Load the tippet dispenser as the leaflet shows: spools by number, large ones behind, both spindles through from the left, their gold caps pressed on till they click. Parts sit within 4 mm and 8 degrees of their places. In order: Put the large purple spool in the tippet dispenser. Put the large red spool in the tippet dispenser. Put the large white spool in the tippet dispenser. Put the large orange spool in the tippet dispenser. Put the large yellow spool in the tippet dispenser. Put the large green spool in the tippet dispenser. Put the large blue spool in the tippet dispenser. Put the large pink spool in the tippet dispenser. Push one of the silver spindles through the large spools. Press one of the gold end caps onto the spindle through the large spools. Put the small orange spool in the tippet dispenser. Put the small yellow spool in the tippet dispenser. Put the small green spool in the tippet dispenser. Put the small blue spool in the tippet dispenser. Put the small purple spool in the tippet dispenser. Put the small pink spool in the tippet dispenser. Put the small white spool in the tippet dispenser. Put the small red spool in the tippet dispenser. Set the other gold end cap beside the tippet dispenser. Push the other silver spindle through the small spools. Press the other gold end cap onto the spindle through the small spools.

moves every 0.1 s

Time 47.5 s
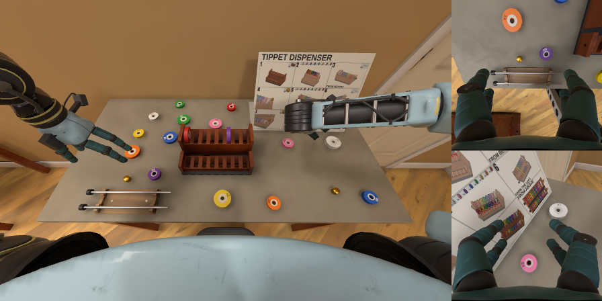C559 R579604343560560553557515419070t519457631i519543631m481543631r481457631e606535283 L415587300501600499600499500112t519566631i519434631m481434631r481566631e374530235 E500558

R562524498506496479500e530543475
R561526497506497480500e527541473
R561527497505497482500e523537471 Le499504501
R559527497504498484500e519532471
R557529496504498485500
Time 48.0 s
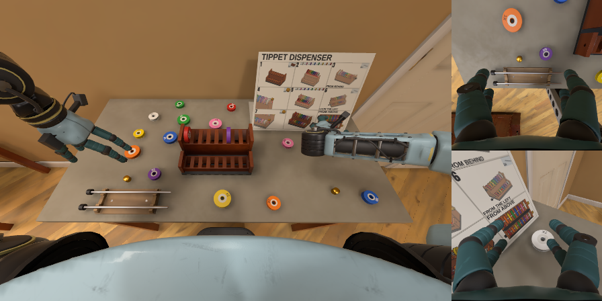C559 R604614343570540559563505422070t519457631i519543631m481543631r481457631e617551272 L415588300501600500600499500112t519566631i519434631m481434631r481566631e374531235 E500558

R551531496503498487500e509522482
R536532496502498491500 Le501500501
R521531497e499519498
R508525498
R503518498
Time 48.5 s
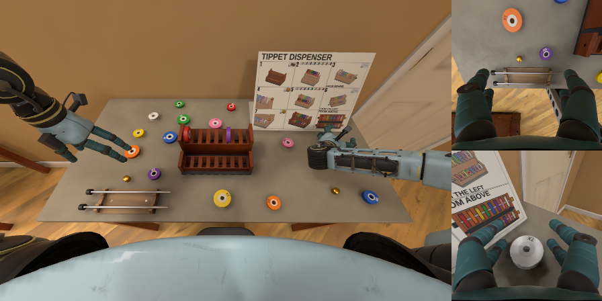C559 R616625342573531561564500423070t519457631i519543631m481543631r481457631e618558268 L415587300501600500600499500112t519566631i519434631m481434631r481566631e374530235 E500558

R500510499
R500504499500500500500
R500501499
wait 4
R499500499
hold
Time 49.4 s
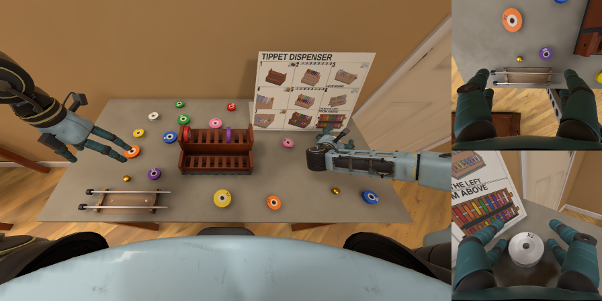C559 R616627342573531561564500423070t519457631i519543631m481543631r481457631e617560269 L415587300501600499600499500112t519566631i519434631m481434631r481566631e374530235 E500558

hold
hold
R498500498
R497500496r500501500
R497500495t500505500i500491500m500491500r500509500
R498500496t500503500i500497500m500497500r500502500
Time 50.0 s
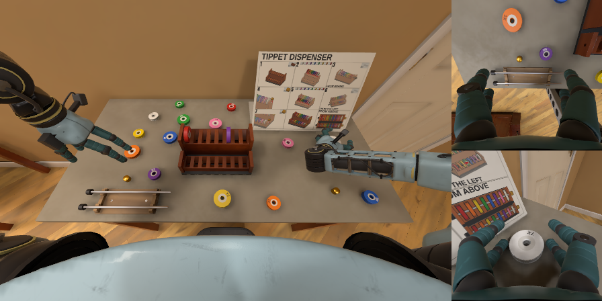C559 R615628341573531561564500423064t519459631i519539631m481540631r481461631e617560269 L415587300501600499600499500112t519566631i519434631m481434631r481566631e374530235 E500558

R499500497t500508499i500488499m500488499r500511499
Rt500499500i500502500m500502500r500498500
Rt500498500
Rt500498500i500504500m500503500r500497500
Rr500499500
Rt500505500i500496500m500496500r500504500
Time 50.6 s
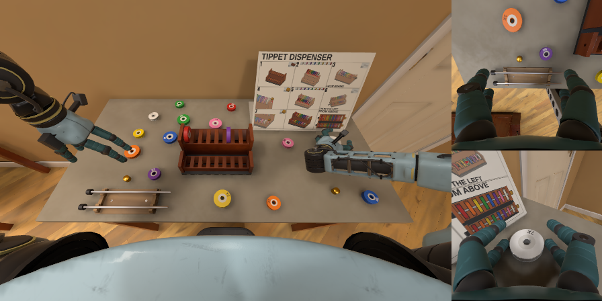C559 R615628341573531561564500423062t519461631i519539631m481539631r481461631e617560269 L415587300501600499600499500112t519566631i519434631m481434631r481566631e374530235 E500558

Rt500507500i500488499m500488499r500512499
Rt500503500i500497500m500496500r500504500
Rt500508499i500489498m500488498r500512498
R500499499t500499500i500503500m500499500r500501500
hold
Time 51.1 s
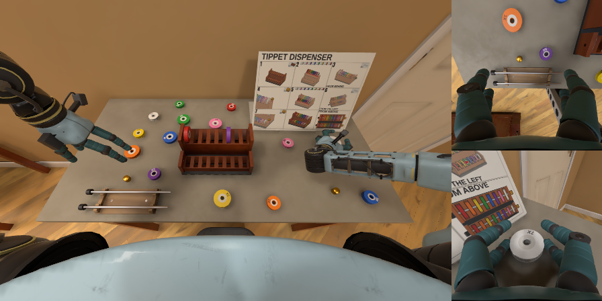C559 R615628341573531561564500423047t519467631i519531630m481536631r481464631e617560269 L415587300501600499600499500112t519566631i519434631m481434631r481566631e374530235 E500558

hold
R500493499r500501500
R499487499
R499482499
R499482500m500498500r500502500
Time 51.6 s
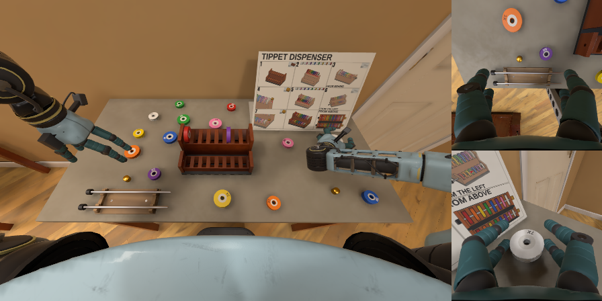C559 R614624341573532561564500423054t519465631i519535631m481536631r481464631e618559267 L415587300501600499600499500112t519566631i519434631m481434631r481566631e374530235 E500558

R500487499
hold
Rm500497500
Rr500503500
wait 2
R493491498500500503500
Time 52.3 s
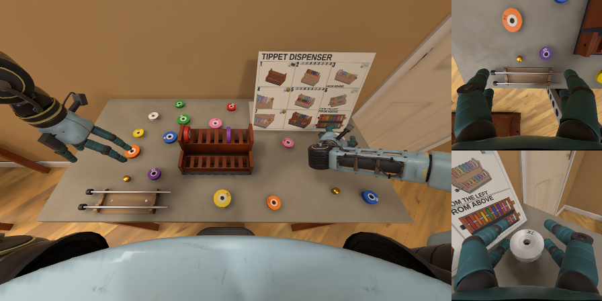C559 R614621341573531561564500423054t519465631i519535631m481536631r481464631e619558266 L415587300501600499600499500112t519566631i519434631m481434631r481566631e374530235 E500558

R483483496499500506500m500497499r500503500
R470477495498500512500
R460476494498501516500m500496499r500504500
R456477495497501519500
R456479496496502521500m500496500
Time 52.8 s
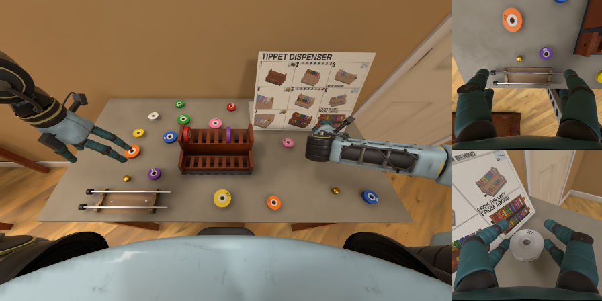C559 R601613339566547559563510423054t519465631i519535631m481536631r481464631e620555265 L415587300501600499600499500112t519566631i519434631m481434631r481566631e374530235 E500558

R458481496496502522500
R460482497495503522500
R461483497495503522500
R463485497494504522500
R464486497494504522500r500504499
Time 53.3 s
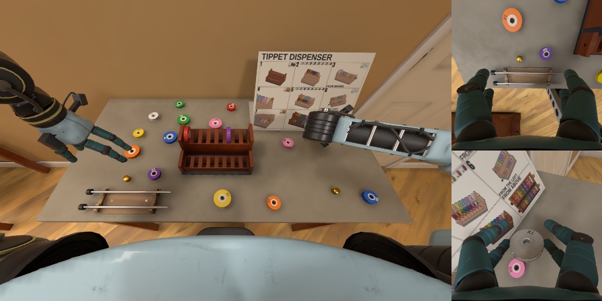C559 R584607338550569552554523419054t519465631i519535631m481536631r481464631e619552268 L415587300501600499600499500112t519566631i519434631m481434631r481566631e374530235 E500558

R466487497494505522500e495490509
R466488497494505522500r500505499
R466488497493506522500m500495500
R466488497492506521500
R466488497492506521500r500504500
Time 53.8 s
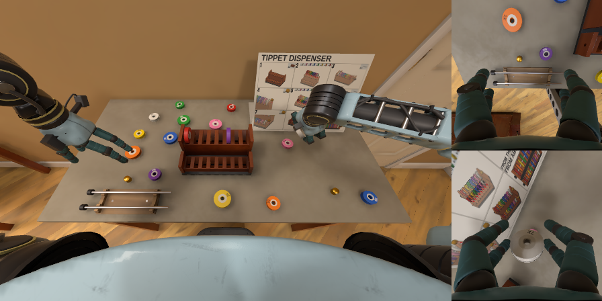C559 R569603336530586542539529413054t519465631i519535631m481536631r481465631e617549271 L415588300501600499600499500112t519566631i519434631m481434631r481566631e374530235 E500558

R466488497491506521500
R466488497491507521500
R465489497490507520500
R465489497490507519500
R463491498489507519500r500505500
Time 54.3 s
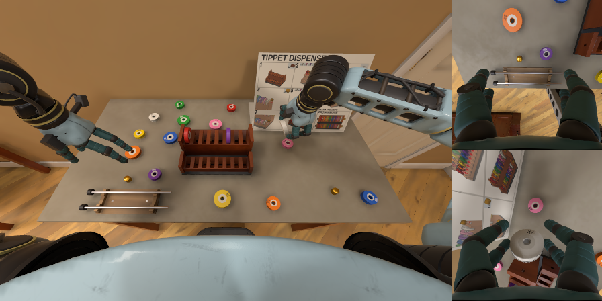C559 R554599335508596527522525406054t519465631i519535631m481535631r481464631e614548276 L415588300501600499600499500112t519566631i519434631m481434631r481566631e374530235 E500558

R462491498489507519500e487497515
R461491498488508518500m500495500
R460491497488508518500
R457491496488508517500
R455493496488507517500
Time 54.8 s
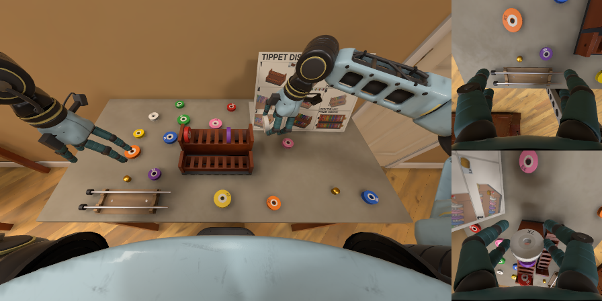C559 R537595334485598511506512401054t519465631i519535631m481535631r481465631e608547283 L415587300501600499600499500112t519566631i519434631m481434631r481566631e375530235 E500558

R456499497489506515500
R461506498490505512500
R472514498493504509500m500495499
R484519498
R494519499
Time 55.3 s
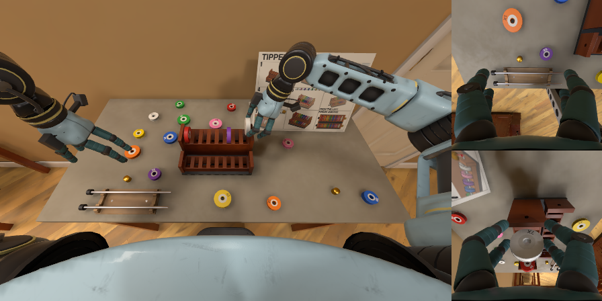C559 R523599333472596500499500400054t519465631i519535631m481535631r481465631e602551289 L415588300501600499600499500112t519566631i519434631m481434631r481566631e375530235 E500558

R499516499m500495499
R501510499500500501500
R501505499
Rr500506499
hold
hold
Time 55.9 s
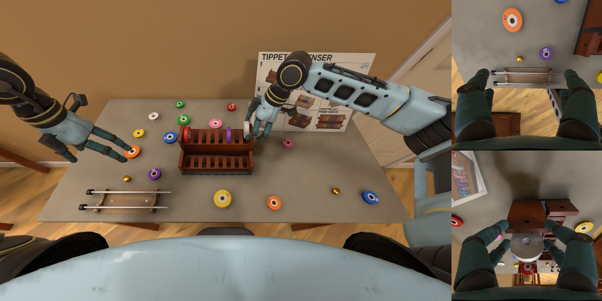C559 R523603333471596500499500400054t519465631i519535631m481535631r481465631e601553289 L415587300501600499600499500112t519566631i519434631m481434631r481566631e375530235 E500558

R501500499500500501500
R500502499500500503500e503498498
R500504498500500504500
R500506498m500494499
R501506498m500494500
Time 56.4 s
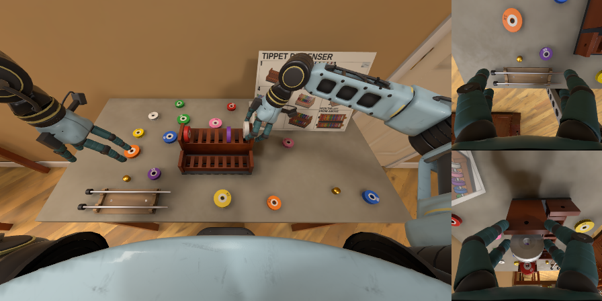C559 R523603333468595500499500400054t519465631i519535631m481535631r481465631e602552288 L415587300501600499600499500112t519566631i519434631m481434631r481566631e375530235 E500558

R501507499r500505499
R501506499
R500506499
R500506499
R500506499r500505500
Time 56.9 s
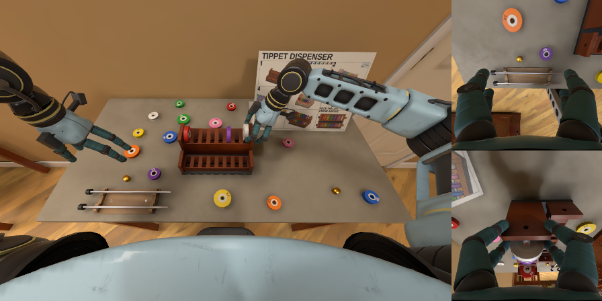C559 R523606333468595500499500400054t519465631i519535631m481535631r481465631e603553288 L415587300501600499600499500112t519566631i519434631m481434631r481566631e375530235 E500558

R500505500m500494499
hold
hold
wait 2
R501500498
R501502498
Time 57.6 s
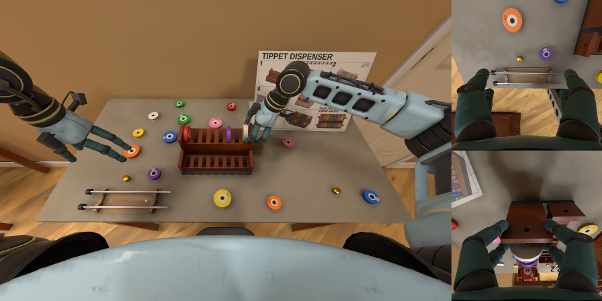C559 R523608333468595500499500400054t519465631i519535631m481535631r481464631e602554288 L415587300501600499600499500112t519566631i519434631m481434631r481566631e375530235 E500558

R501504499r500506500
R501505499
R501504499
hold
hold
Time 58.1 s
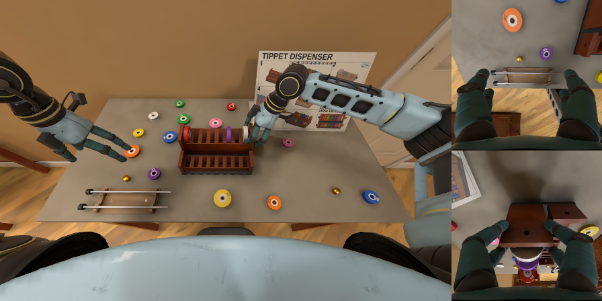C559 R523609333468595500499500400054t519465631i519535631m481535631r481464631e603555288 L415587300501600499600499500112t519566631i519434631m481434631r481566631e375530235 E500558

Rm500495500r500507499
hold
hold
hold
Rt500494500i500506500m500501500r500501500
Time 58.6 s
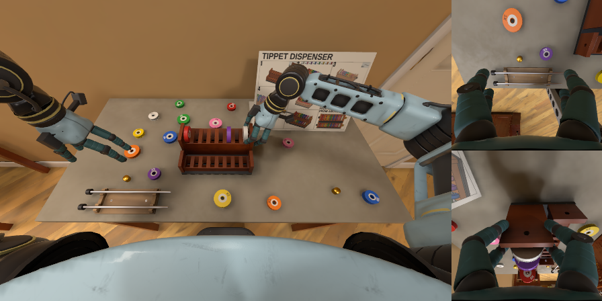C559 R523609333468595500500500400054t519465631i519535631m481535631r481465631e603555288 L415587300501600499600499500112t519566631i519434631m481434631r481566631e375530235 E500558

Rt500492500i500508500m500504500r500497500
Rm500505500r500495500
Rm500505500r500495500
Rm500504500r500495500
Rm500503500r500495500
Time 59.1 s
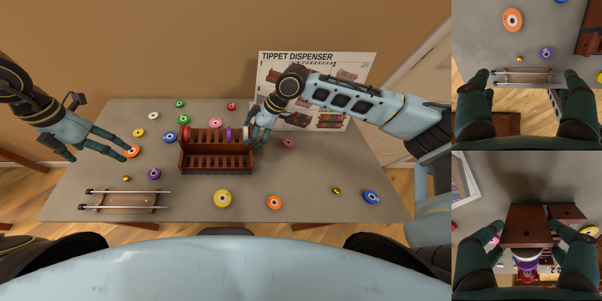C559 R523609333468595500499500400069t519457631i519542631m481541631r481459631e602555288 L415587300501600499600499500112t519566631i519434631m481434631r481566631e375530235 E500558

Rr500497500
hold
hold
R500494499
R501488499
R501478499
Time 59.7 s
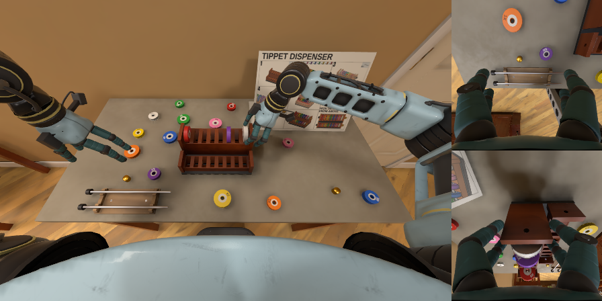C559 R523607333467595500499500400069t519457631i519542631m481542631r481457631e602554288 L415587300501600499600499500112t519566631i519434631m481434631r481566631e375530235 E500558

R501471498
R501464498498505503500
R501461497496510505500
R500464496493516508500
R498469494491518509500
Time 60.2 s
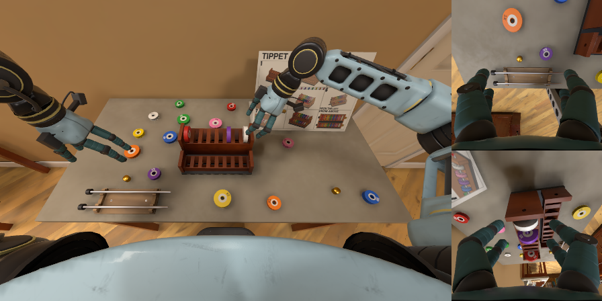C559 R523593332462593500487495401069t519457631i519543631m481542631r481457631e604550287 L415587300501600499600499500112t519566631i519434631m481434631r481566631e375530235 E500558

R495477491490519510500
R494482488489519510500e509497492
R492488485489519510500
R492493483488519510500
R491498482488518510500
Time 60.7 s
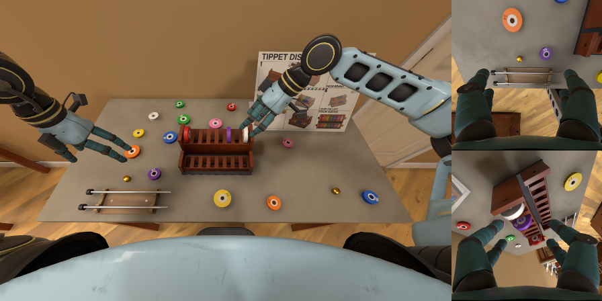C559 R519587327449586499463476410069t519457631i519543631m481542631r481457631e608550283 L415587300501600499600499500112t519566631i519434631m481434631r481566631e375530235 E500558

R492501482487518510500
R492503482487517510500
R492504483486517510500
R493505483485517510500
R494505484485517510500
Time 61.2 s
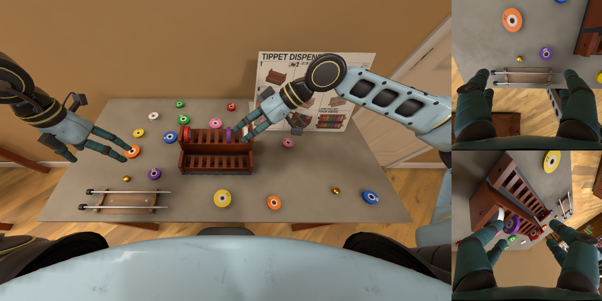C559 R515588320437578497447454429069t519457631i519543631m481542631r481457631e612553278 L415587300501600499600499500112t519566631i519434631m481434631r481566631e375530235 E500558

R494506484485516509500
R494506485484515509500
R494506485483515509500e506504490
R494507486483515509500
R494507485483515509500
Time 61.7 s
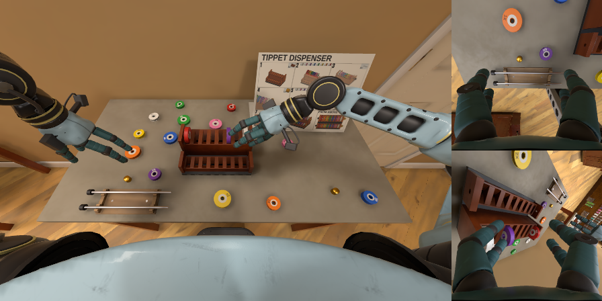C559 R512592314427568495441433456069t519457631i519543631m481542631r481457631e615556273 L415588300501600499600499500112t519566631i519434631m481434631r481566631e375530235 E500558

R494508485483514509500
R495508485482514508500
R495508485481513508500
R495508485481513508500
R495508485481512508500
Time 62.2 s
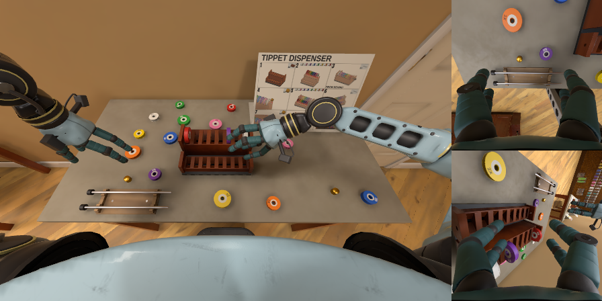C559 R509595308418557494444418487069t519457631i519543631m481542631r481457631e618559269 L415588300501600499600499500112t519566631i519434631m481434631r481566631e374530235 E500558

R495507486481512507500
R495507487480512507500
R495508486480511507500
R494508486479511507500
R495508486479510506500
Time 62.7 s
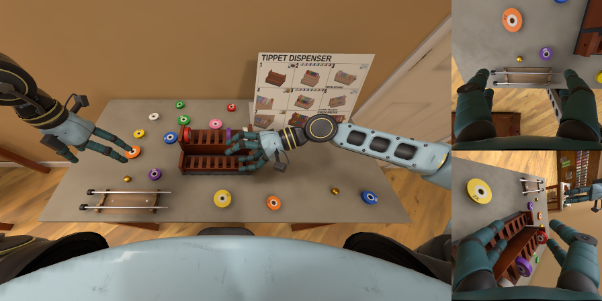C559 R507598303412547493453414521069t519457631i519543631m481542631r481457631e619562265 L415588300501600499600499500112t519566631i519434631m481434631r481566631e374530235 E500558

R494508486479510506500e501503497
R494509486479509505500
R494510486479509505500
R494510486478509505500
R494511487478509505500
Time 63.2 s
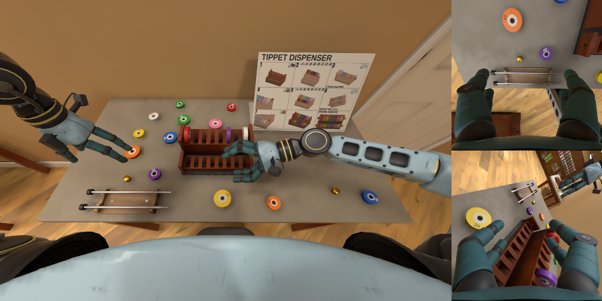C559 R504601297408538492464423553069t519457631i519543631m481542631r481457631e619563264 L415588300501600499600499500112t519566631i519434631m481434631r481566631e375530235 E500558

R494511486478508504500
R494512485478508503500
R495511485477508501500
R495511485477508500500
R495512485477508499500
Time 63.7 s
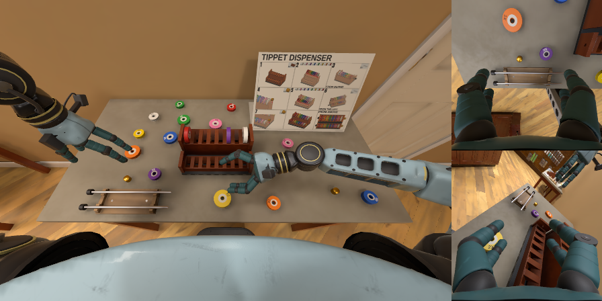C559 R501606292406533492474444579069t519457631i519543631m481542631r481457631e619566263 L415588300501600499600499500112t519566631i519434631m481434631r481566631e374530235 E500558

R494513484478508498500
R494514484478508498500
R493515484478507498500e497502506
R493517484477507498500
R493519484477507498500
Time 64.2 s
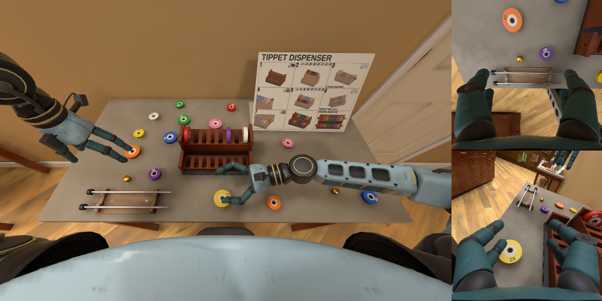C559 R498612286406532492483474595069t519457631i519543631m481542631r481457631e618568265 L415588300501600499600499500112t519566631i519434631m481434631r481566631e374530235 E500558

R494523485477508498500
R495527486479508498500
R497529490484506498500
R499529493490503499500
R501524496
